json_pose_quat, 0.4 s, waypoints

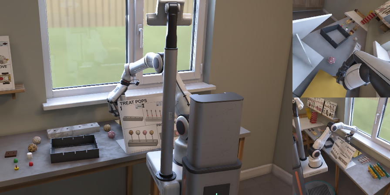R 648 237 119, 4 -20 -98, -20 96 -20, 0, tips 21 56 176, 31 73 178, 11 74 176, -14 60 79, -31 59 72. Base. Camera -1197 548 832, 92 -24 -30, -25 -97 2
{"arm": {"position": [0.648, 0.237, 0.119], "rotation": [0.010, -0.103, 0.990, -0.101], "gripper": 0.000, "thumb": [0.021, 0.056, 0.176], "index": [0.031, 0.073, 0.178], "middle": [0.011, 0.074, 0.176], "ring": [-0.014, 0.060, 0.079], "little": [-0.031, 0.059, 0.072]}, "base": [0.000, 0.000, 0.000]}

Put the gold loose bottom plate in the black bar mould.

{"arm": {"position": [0.649, 0.245, 0.158], "rotation": [0.012, -0.103, 0.989, -0.107], "thumb": [0.027, 0.094, 0.158], "index": [0.028, 0.053, 0.169], "middle": [0.008, 0.060, 0.168], "little": [-0.030, 0.059, 0.072]}}
